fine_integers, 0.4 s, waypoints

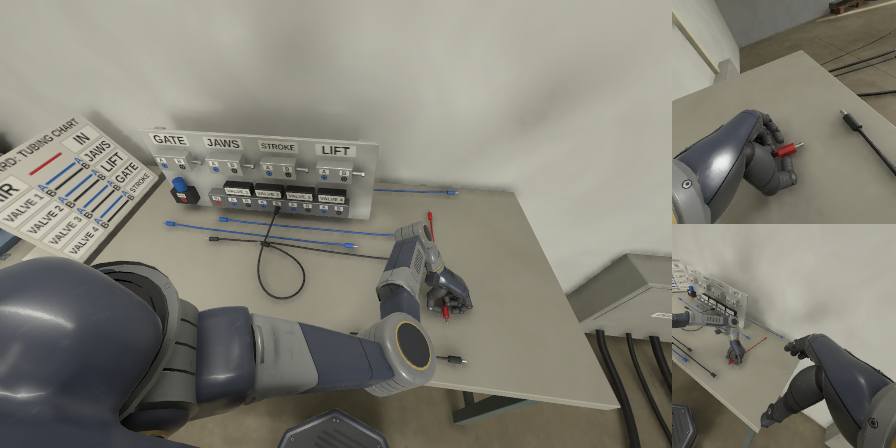R 377 -483 1270, 1 45 -90, 82 51 26, 96, tips 15 -12 123, 21 106 124, 4 106 125, -13 107 122, -28 104 102. L 484 -104 848, -34 -11 -93, -33 94 1, 12, tips 18 -28 106, 18 -67 108, 6 -43 75, -10 -40 66, -21 -39 59. Base. Head 25 48. Camera 105 30 1513, 61 28 -74, 42 -91 0
37723,-48318,127044,-13292,-25477,-6050,9600,1495,-1202,12307,2110,10569,12422,397,10622,12529,-1253,10672,12161,-2815,10438,10222,48419,-10373,84830,4664,-27421,772,1210,1768,-2783,10640,1757,-6661,10789,631,-4325,7452,-967,-4016,6597,-2115,-3908,5940,0,0,0,4366,8369

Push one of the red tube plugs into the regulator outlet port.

37750,-48321,127027,-13295,-25481,-6040,9600,1493,-1192,12310,2112,10562,12425,394,10616,12531,-1256,10666,12164,-2816,10434,10224,48258,-10366,84428,4681,-27429,786,806,1771,-3292,10605,1764,-6147,10753,624,-4329,7392,-971,-4020,6534,-2108,-3922,5922,29,-44,-1,4364,8369
